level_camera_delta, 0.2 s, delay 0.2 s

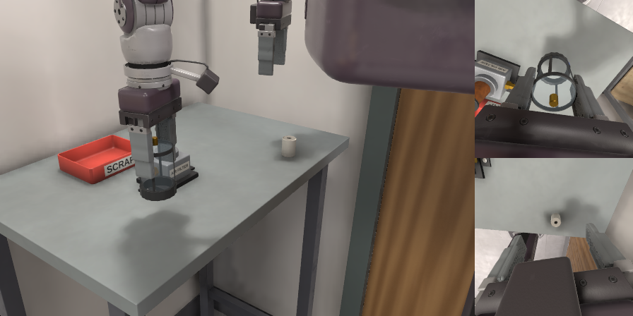R 74 191 885, 0 100 0, 31 0 95, 94. L -123 285 606, 1 100 -1, -37 0 -93, 54. Base. Camera 389, 0 42 91, 100 -1 0

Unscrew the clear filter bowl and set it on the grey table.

R500500499 L501545499501579500490
